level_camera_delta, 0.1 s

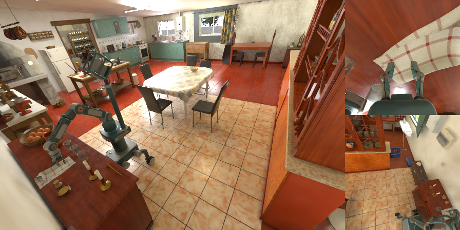R -1055 941 785, -5 100 -7, -88 -8 -46, 35. Base. Camera 1000, -6 56 83, 99 10 0

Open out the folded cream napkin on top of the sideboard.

R471495469495538500503 B500500500
